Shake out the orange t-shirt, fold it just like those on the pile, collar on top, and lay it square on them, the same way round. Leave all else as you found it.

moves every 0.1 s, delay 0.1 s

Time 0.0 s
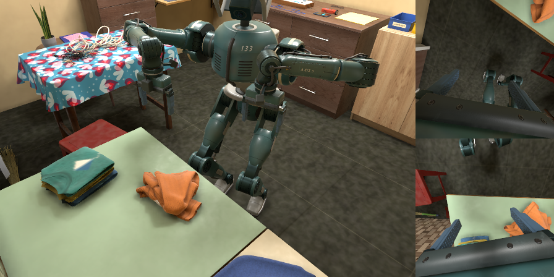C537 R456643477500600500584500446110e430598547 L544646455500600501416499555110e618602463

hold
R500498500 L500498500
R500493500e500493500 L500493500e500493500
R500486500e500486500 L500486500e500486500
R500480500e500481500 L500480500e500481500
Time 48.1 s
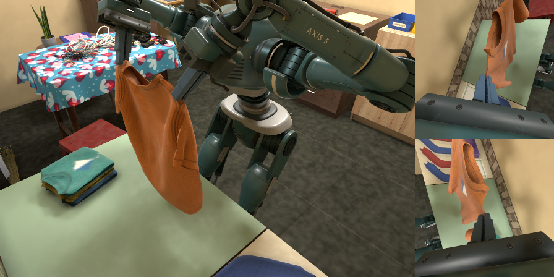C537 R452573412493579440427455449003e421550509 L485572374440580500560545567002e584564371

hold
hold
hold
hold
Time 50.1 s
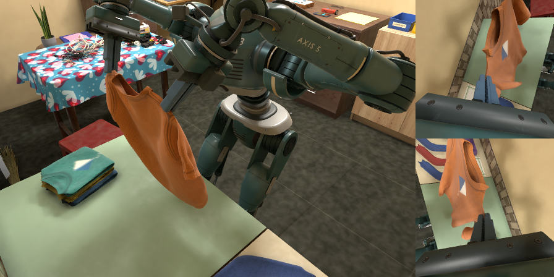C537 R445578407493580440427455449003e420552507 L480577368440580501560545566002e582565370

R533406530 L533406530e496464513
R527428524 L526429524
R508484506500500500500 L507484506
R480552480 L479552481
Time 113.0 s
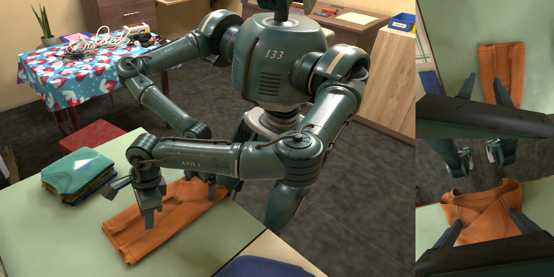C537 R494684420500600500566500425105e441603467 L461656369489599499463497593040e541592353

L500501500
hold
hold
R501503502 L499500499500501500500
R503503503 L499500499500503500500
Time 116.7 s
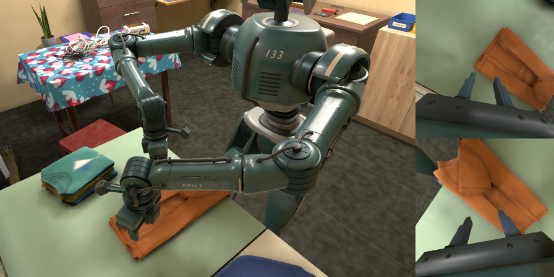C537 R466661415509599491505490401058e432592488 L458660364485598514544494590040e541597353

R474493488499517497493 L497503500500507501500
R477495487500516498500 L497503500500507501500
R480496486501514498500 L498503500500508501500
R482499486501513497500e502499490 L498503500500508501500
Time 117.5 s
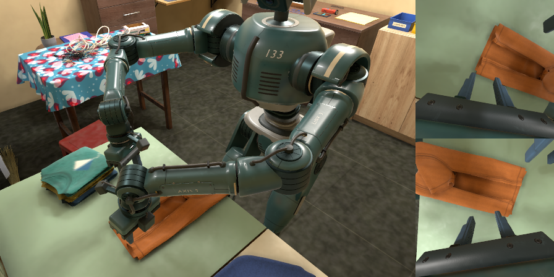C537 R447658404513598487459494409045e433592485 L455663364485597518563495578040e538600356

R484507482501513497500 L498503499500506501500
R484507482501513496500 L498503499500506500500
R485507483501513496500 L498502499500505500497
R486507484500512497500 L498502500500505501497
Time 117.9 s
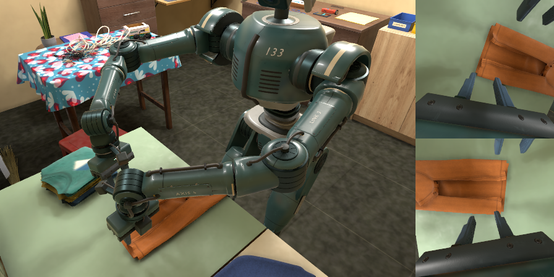C537 R440661396516598486442498419042e436594477 L454664363486597519569496572040e536600357

R488507485500511498497 L498502500500504501500
R490506487501509498500 L499501500500503500500
R491505489501507498496 L499501500500503500500
R493503492500505499500
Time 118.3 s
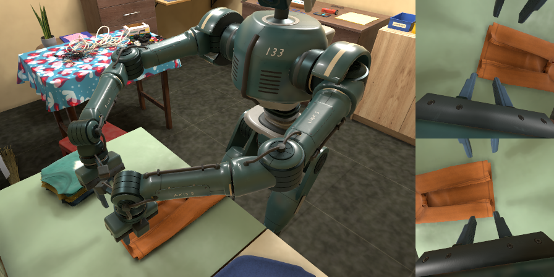C537 R435664389518597485429502429039e439597470 L454665363487597520574496567037e535600358

R496502495500503500500
R498501498500502500500
hold
hold
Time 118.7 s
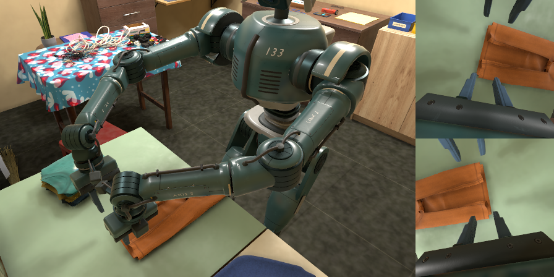C537 R433665387519597484426504433038e440598467 L453665363487597520575496566037e535601359

hold
R500506499 L499506501500501500500
R500512498501500499500 L497512501501501499500
R501520498502499499500 L495519502501500498500
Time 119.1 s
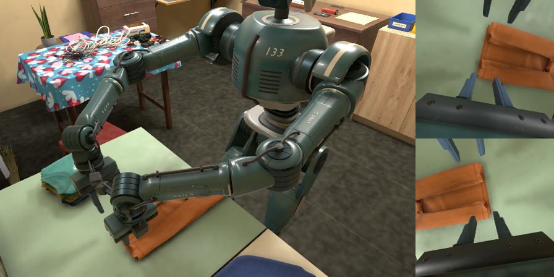C537 R433667386519597484425504434038e441598467 L453667364487597521575496566037e535601359

R501524497503499499500 L493523502501500498500
R501524497 L494525502501501498500
R501522498501500499500 L496523501
R500518500 L499519500500500499500
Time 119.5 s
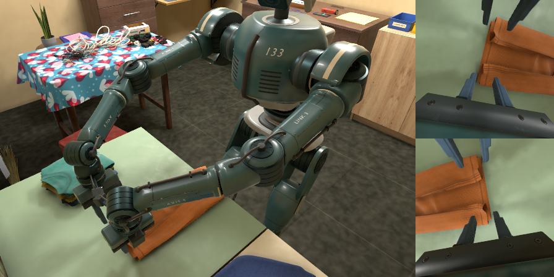C537 R433676385521597488426507433038e445604461 L451676364490597522576492565037e528606367

R500515500 L500515500
R500512499 L500512500
R500511500 L500511500
R499508500 L499508500
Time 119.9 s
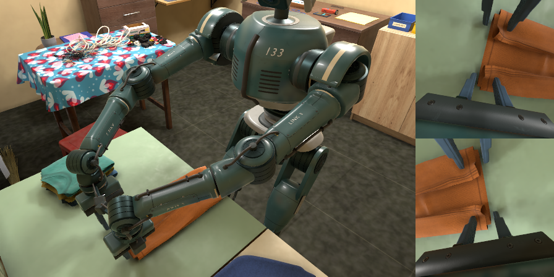C537 R433683385521597488426508433038e448607459 L451683364491597522576492565037e525609372

R500506500 L499506500
hold
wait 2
R500502500
R500502500501500500481 L500502500500500500482
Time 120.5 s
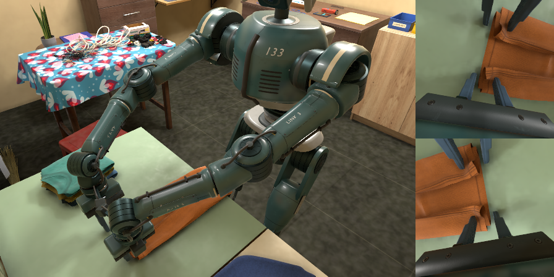C537 R433684385521597488426508433038e449609458 L450684364491597522576492565037e524610374

hold
hold
R499503500
R499503500
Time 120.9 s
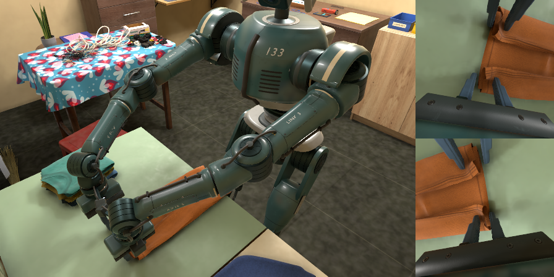C537 R433684385521597489426508433019e449609458 L450685364491597522576492565032e524610374

hold
L499503499500500500497
hold
hold
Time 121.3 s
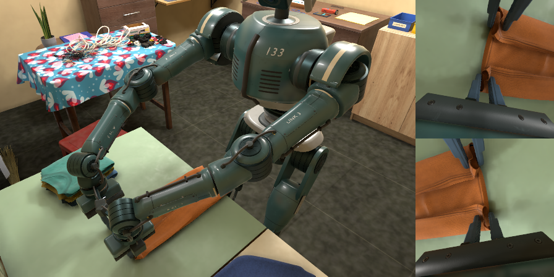C537 R433684385521597489426508433019e449609457 L450684364491597522576492565017e524610375

hold
R499503500500500500490 L500502499500500501491
R499503500500500500490 L500502499500500501491
R499503500500500501492 L500503499500500500495
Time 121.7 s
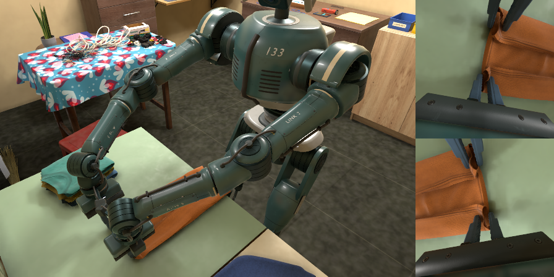C537 R433684385521597489426508433015e449609457 L450684364491597522576492565009e524610374

R499503500500500501495
hold
hold
hold
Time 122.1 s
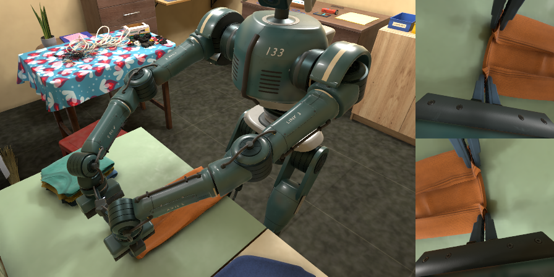C537 R433684385520597489426508433005e449608457 L450684364491597523576492565005e524610374

hold
R501499502499500501490 L501498500498499501500
R502494504498501502500 L503493501497499502500
R505486505497501503500 L506485503497499503500
R507480507496501504500 L508479506496500504500e525487470
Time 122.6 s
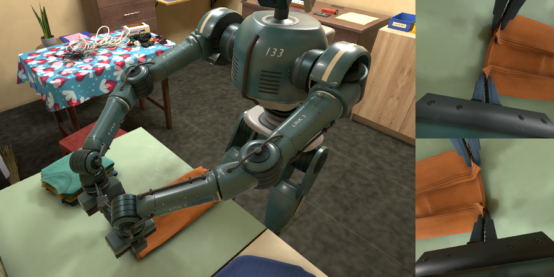C537 R434682386518597487426505433004e446607461 L451682365488597520575496566005e528610369

R508478508495501505500 L510477508495500505500e526483471
R509478509495501505500 L511478509495499506500
R511479510495501505500 L511480509496499506500
R513481511495501506500 L513480511495499506500
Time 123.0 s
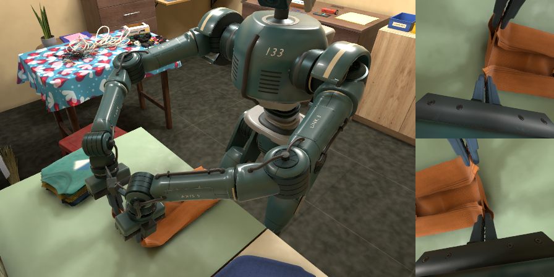C537 R437673390510597479425494434004e439601472 L456673368480597513574507566005e539604357

R516481514494501507500 L516481514494499506500
R518480516494501507500 L518480515494499507500
R519480517493501507500 L518480516494499508500
R519482516494501507500 L518481516493499508500
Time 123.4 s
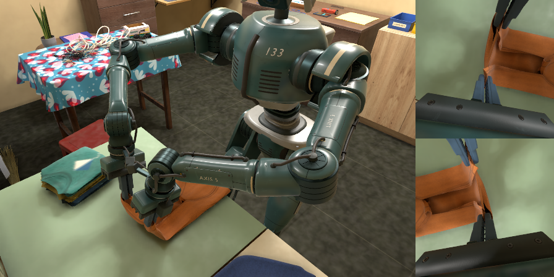C537 R445664396500595470425480437004e434595483 L463664375470595504572520567004e548599349

R517484515494500506500 L517485515494499506500
R515487513495500506500 L515487513495499505500e509491495
R511491510497501504500 L510490510496499504500e507492496
R507494506498501503500 L507493507498500503500
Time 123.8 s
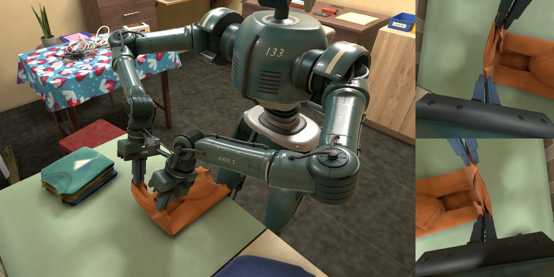C537 R452658402491592462427468440004e432591492 L470657381461592496569532565004e555595345

R503497503 L503497503499500501500
hold
L500500500
hold
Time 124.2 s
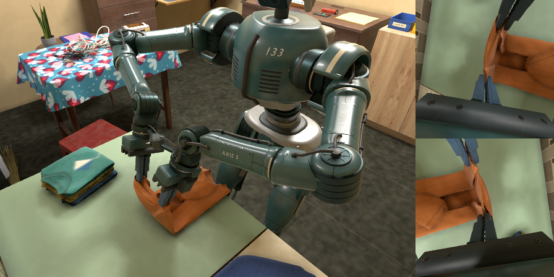C537 R453656403489591461427466441004e432590493 L471656382460591494568534565004e556594345

hold
B492500500
B477500500
L501499501 B461500500
B451500500
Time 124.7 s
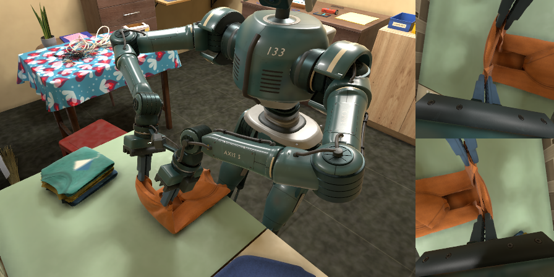C537 R455657405490592461427467440004e435590496 L473657384460592495568533565004e559594348

B450500500
B457500500
B471500500
B488500500
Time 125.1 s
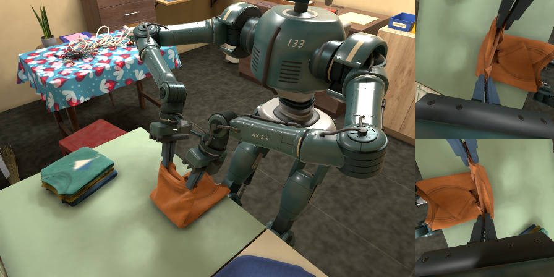C537 R472656420489591461427466441004e450590509 L489656398460591494568534565004e574594361

hold
hold
hold
hold
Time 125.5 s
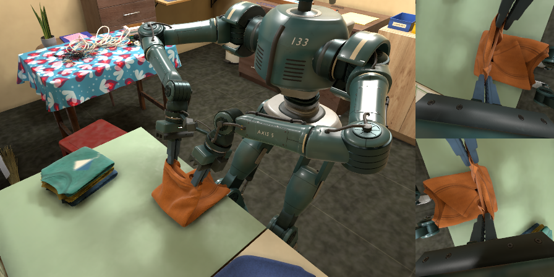C537 R473657421489592461427466440004e452590511 L491656400460591494568534565004e576594363

hold
hold
hold
B491500500
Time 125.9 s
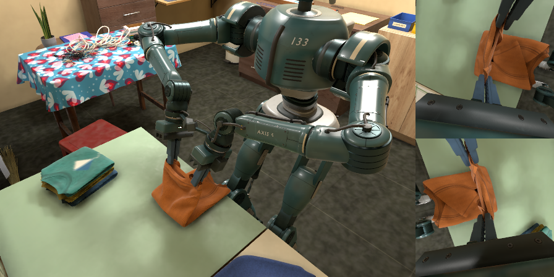C537 R473656421489591461427466440004e452590511 L491656400460591494568534565004e576594363

B477500500
B467500500
B468500500
B481500500
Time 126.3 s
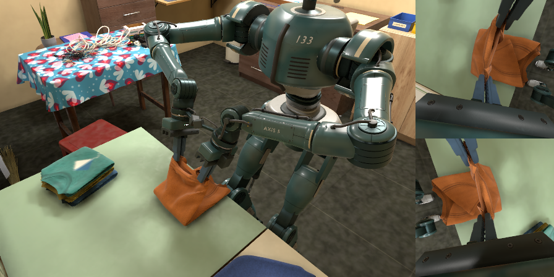C537 R480656427489592461427466440004e458590516 L497656405460591494568534565004e582594368

hold
hold
hold
hold
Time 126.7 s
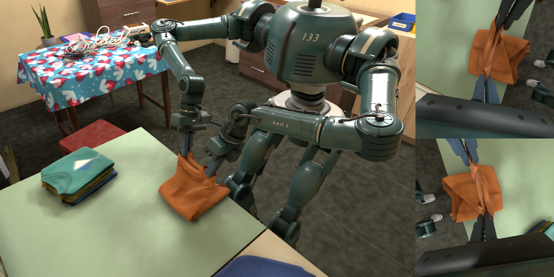C537 R483657430489592461427466440004e462590520 L501656409460591494568534565004e586594372

hold
hold
R500501500 L500501500
R500506500e500506500 L500506500e500506500
